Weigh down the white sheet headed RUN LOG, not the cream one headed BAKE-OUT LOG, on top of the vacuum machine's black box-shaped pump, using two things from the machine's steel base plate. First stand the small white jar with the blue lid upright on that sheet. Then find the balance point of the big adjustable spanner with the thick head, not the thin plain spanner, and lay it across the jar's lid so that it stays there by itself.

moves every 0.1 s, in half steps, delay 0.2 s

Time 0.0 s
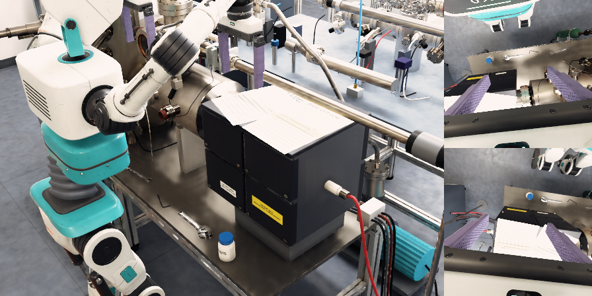C532 R508650575500600500438500579128e472602511 L431647637500600500438500578128e374598683

hold
R500502497
R500506494
R502514490
R502520487
R500530480
R499538476
R499546470
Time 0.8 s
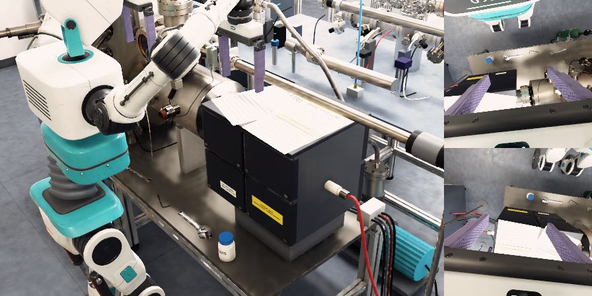C532 R508653573500600500438500579128e472604509 L431647637500600500438500578128e374598683

R498554469
R498564466
R499572462
R499580462
R496584465
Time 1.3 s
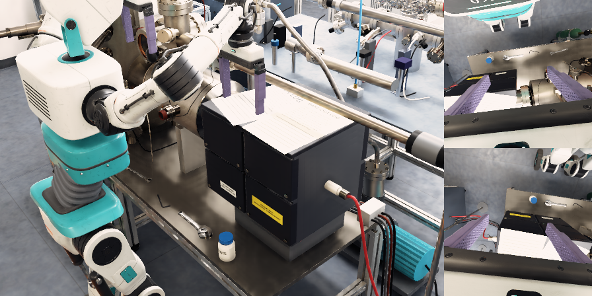C532 R508666565500600500438500579128e473614499 L431647637500600500438500578128e374598683

R495586469
R492586474
R492588480
R495588483
R495586486
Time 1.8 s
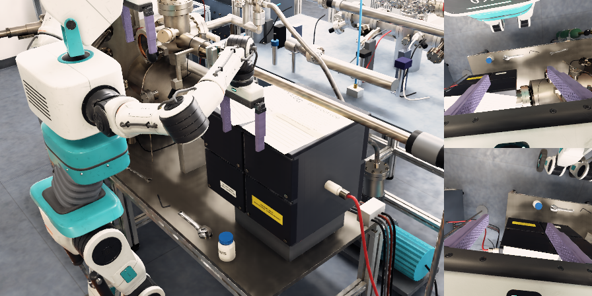C532 R507690556500600501438500579128e475634488 L431647637500600500438500578128e374598683

R493582487e506640497 Le500500500
R495582489e493622498
R493582487e482578495
R493580496e482540493
R496580504e486520491
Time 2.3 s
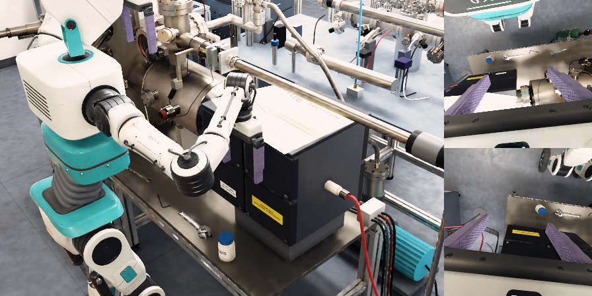C532 R505713552500600501438499579128e476666485 L431647637500600500438500578128e374598683

R495580515e501498501
R491576528e513496510
R485570539e514536523
R481570552
R476572562
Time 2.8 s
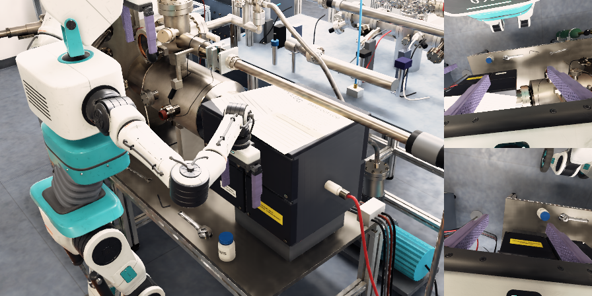C532 R503735554500600499438500579128e475671485 L431647637500600500438500578128e374598683

R472572569
R467570573
R466570571
R470570570
R476572567
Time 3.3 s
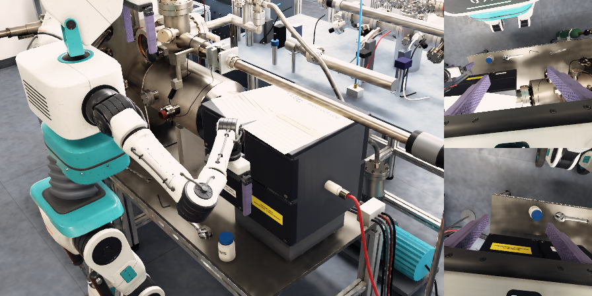C532 R496755571500600500438500579128e476695499 L431647637500600500438500578128e374598683

R480574560
R483576549
R486574538
R492570527
R497566517
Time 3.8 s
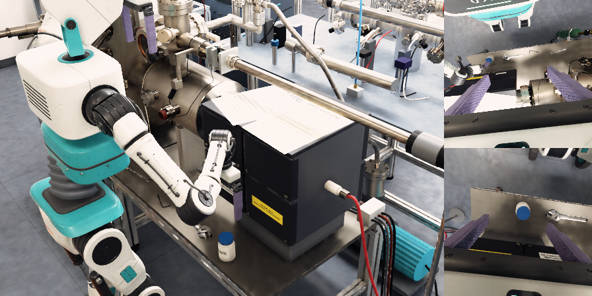C532 R490775588500600499438500579128e473711515 L431647637500600500438500578128e374598683

R497562508
R496556504
R496550504
R498540507
R501532504
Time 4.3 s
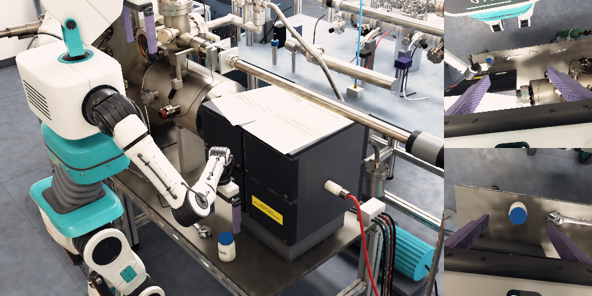C532 R488793592500600500438500579128e469716520 L431647637500600500438500578128e374598683

R501524501
R500514500
R500506500
hold
hold
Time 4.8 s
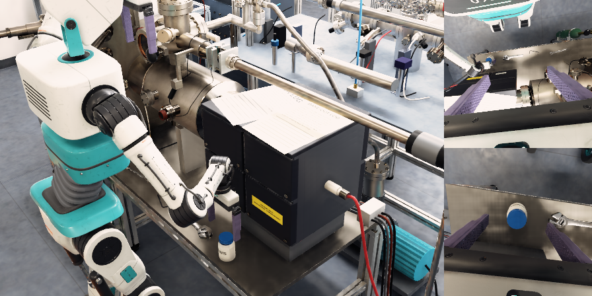C532 R488801593500600500438500579128e467719523 L431647637500600500438500578128e374598683

R500500500
hold
R500504500500500500494
R500512500
R500524500500500500489
R503538500
R504548502500500500487
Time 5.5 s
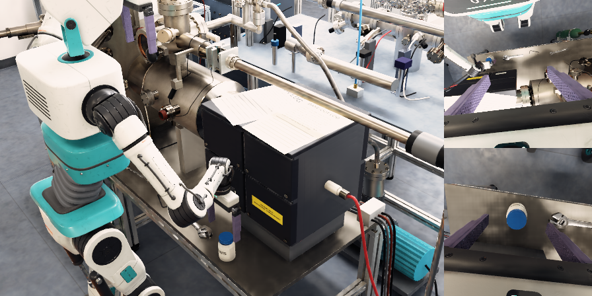C532 R488802593500600500438500579128e467719523 L431647637500600500438500578128e374598683

R504550502
R501552501500500500496
R501552501
R503552500
R504550499
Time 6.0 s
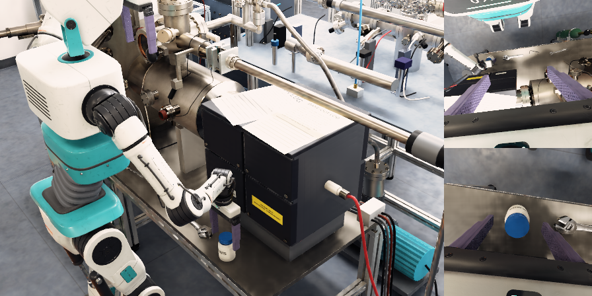C532 R489815593500600500438500579108e464722528 L431647637500600500438500578128e374598683

R503540497
R501526499501500499500
R501514499
hold
hold
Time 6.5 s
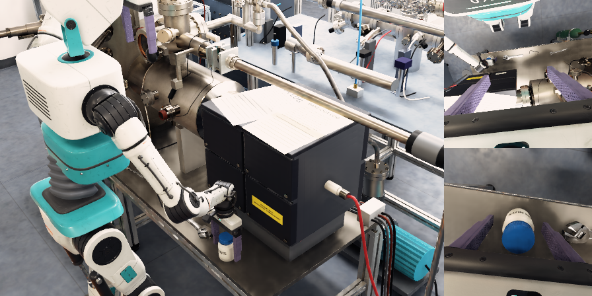C532 R489827593500600500438500579108e462724533 L431647637500600500438500578128e374598683

R500500500500500500460
R500500500500500500460
R500500500500500500460
hold
R500500500500500500460
R500500500500500500460
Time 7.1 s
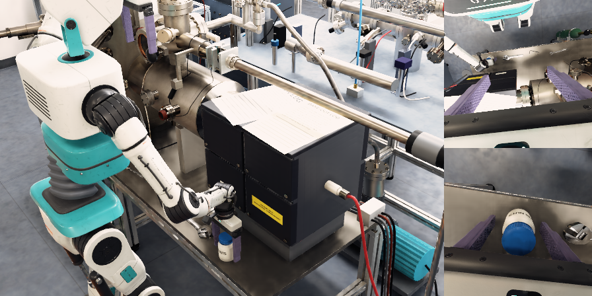C532 R489828593500600500438500579089e462724533 L431647637500600500438500578128e374598683

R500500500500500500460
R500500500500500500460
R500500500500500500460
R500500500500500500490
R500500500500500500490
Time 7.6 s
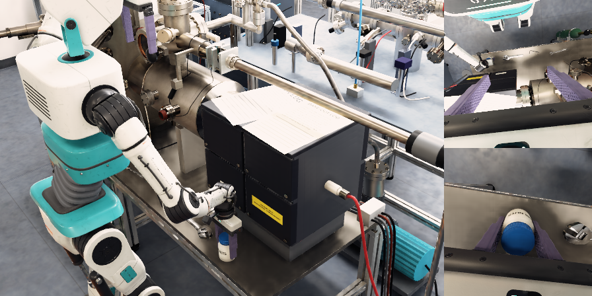C532 R489828593500600500438500579059e462724533 L431647637500600500438500578128e374598683

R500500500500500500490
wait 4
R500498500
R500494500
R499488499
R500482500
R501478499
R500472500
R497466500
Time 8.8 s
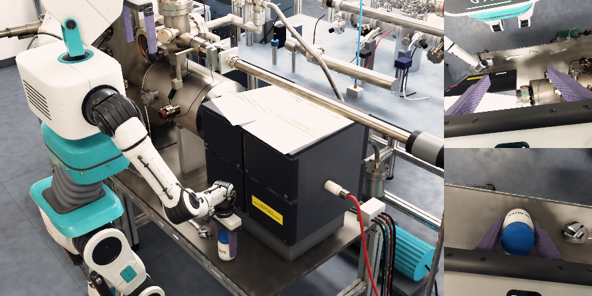C532 R489825593500600500438500579059e462724532 L431647637500600500438500578128e374598683

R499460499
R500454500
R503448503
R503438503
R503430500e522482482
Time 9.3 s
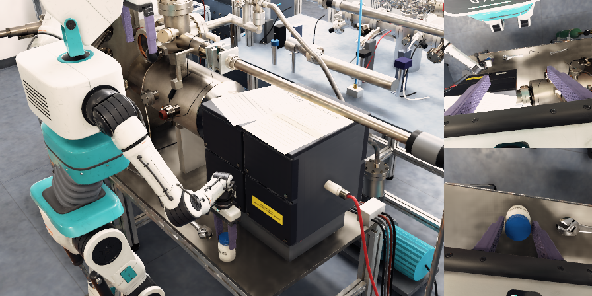C532 R489815593500600500438500579060e464722527 L431647637500600500438500578128e374598683

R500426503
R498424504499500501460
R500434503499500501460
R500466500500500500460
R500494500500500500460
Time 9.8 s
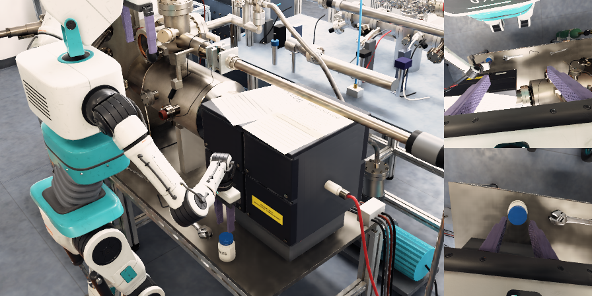C532 R489796594501600500438500579049e468717522 L431647637500600500438500578128e374598683

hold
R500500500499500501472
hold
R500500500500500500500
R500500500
